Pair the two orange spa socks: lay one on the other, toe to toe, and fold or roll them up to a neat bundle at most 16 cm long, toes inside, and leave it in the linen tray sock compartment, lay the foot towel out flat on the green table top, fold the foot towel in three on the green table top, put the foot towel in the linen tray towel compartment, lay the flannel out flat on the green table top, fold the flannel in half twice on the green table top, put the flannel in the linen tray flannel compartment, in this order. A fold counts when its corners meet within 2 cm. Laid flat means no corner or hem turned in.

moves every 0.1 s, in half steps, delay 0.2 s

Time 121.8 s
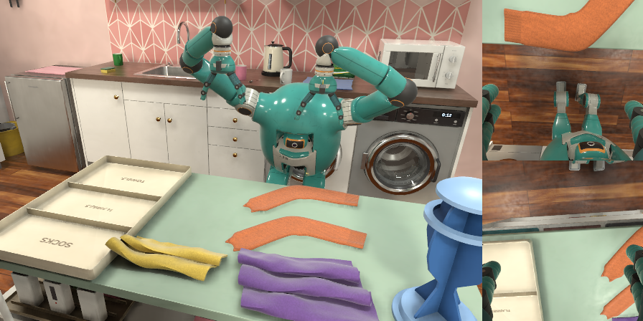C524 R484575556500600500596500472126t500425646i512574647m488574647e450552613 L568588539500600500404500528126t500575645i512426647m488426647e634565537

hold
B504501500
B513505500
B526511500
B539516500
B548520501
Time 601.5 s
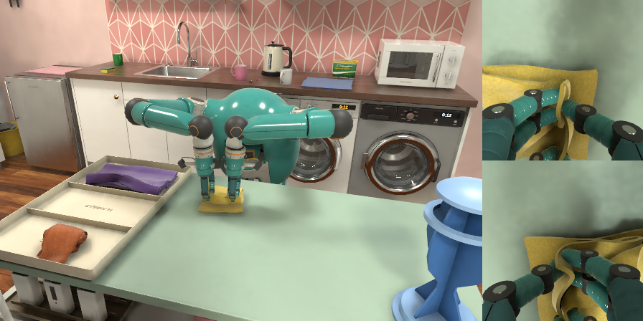C524 R475640494505600502505498600000t500495642i512506644m488508645e413584540 L495640493495600503494503400000t500507642i512491645m488489645e572579498

R500504496t500518489 L500506496
R499508493 L501508494
R499508493 L502508492
R499508493 L500508491
R499508493 L498508490
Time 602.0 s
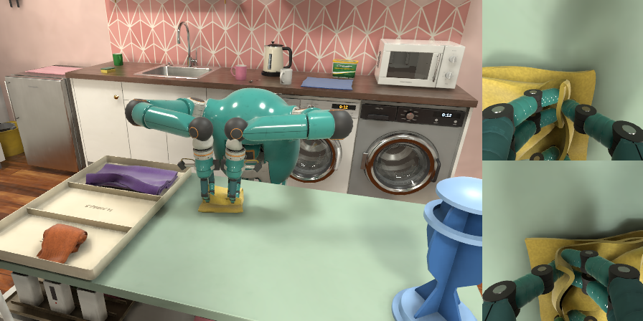C524 R475641493505600502505498600000t500495642i512506644m488508645e414584540 L495641492495600503494503400000t500507642i512491645m488489645e572580497

R497508492 L497508492
R497504492t500518490 L498506495
R497502488t500511494i500491496m500489495 L500502491t500488495i500510496m500512495
R497500483t500499500i500501500m500499499 L501500485t500501500i500500499m500501499
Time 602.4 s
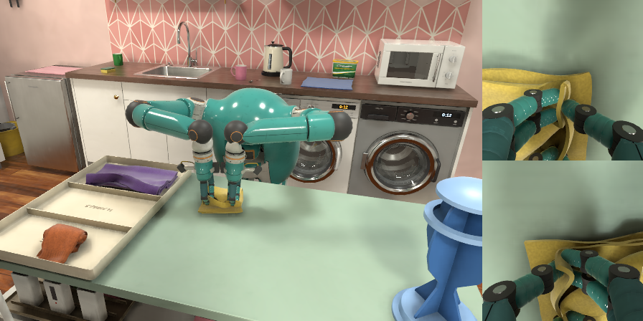C524 R474643492505600502505498600000t500495642i512506644m488508645e414585539 L495642490495600503494503400000t500507642i512491645m488489645e571581497

R498500481t500482503i500516502m500514502 L500500482t500517503i500486502m500488501
R500498482t500489503i500509502m500507502 L497498483t500511503i500492502m500494501
R501494485t500483502i500515501m500514501 L496496485t500517502i500484501m500486501
R500490487t500495501i500505501m500505501 L499492488t500506501i500490501m500491501
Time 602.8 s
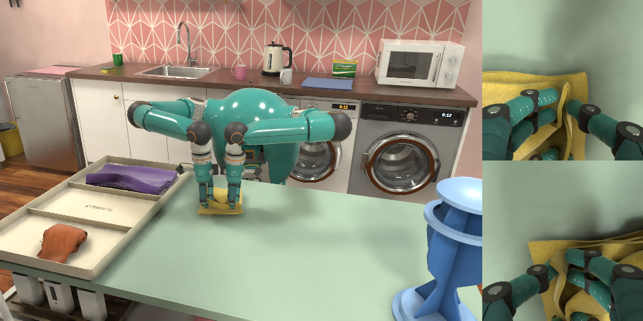C524 R474642488505600502505498600011t500486644i512514646m488514646e416586538 L495642487495600503494503400014t500516644i512485646m488484646e571581497

R500484491t500489500i500511500m500511500 L500484491t500511500i500483500m500484500
R502476496t500491500i500510500m500510500 L500476496t500507500i500487500m500489500
R501470498i500508500 L500468500i500495500m500496500
R502468501 L502466501i500502500m500501500
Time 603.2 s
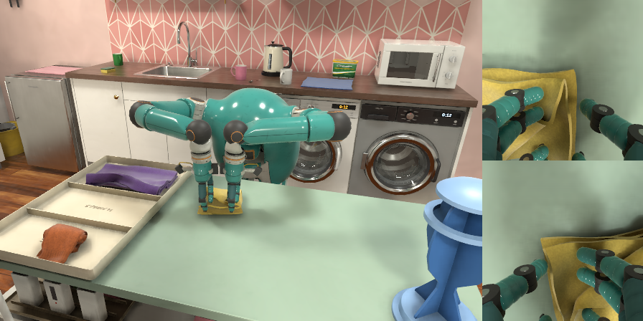C524 R474640486505600502505498600034t500474646i512525647m488524647e418585537 L494640485495600503494503400042t500528646i512469647m488470647e570581497

R502476505501504498500 L503476499m500503500
R502486510500506500500 L505488498i500503500
R503492512502510501500 L511492496
R506490516502514501500m500499500 L515490496
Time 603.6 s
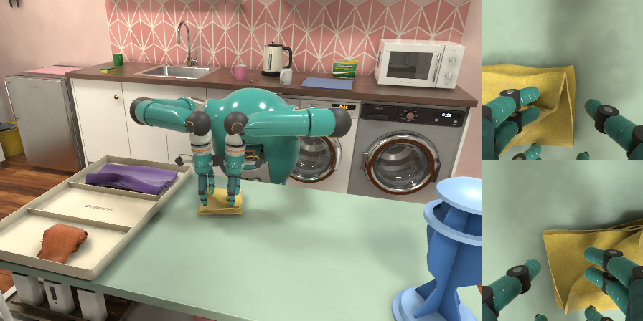C524 R474634486506600502507498600045t500469646i512530647m488531647e418582538 L495634485495600503494502400046t500532645i512468647m488469647e571578498

R507486521500518500500 L519486494
R509484527500520500500t500501500i500499500 L521486493
R510484529500522500500 L524486492
R513486529500524500500e494478513 L526486493
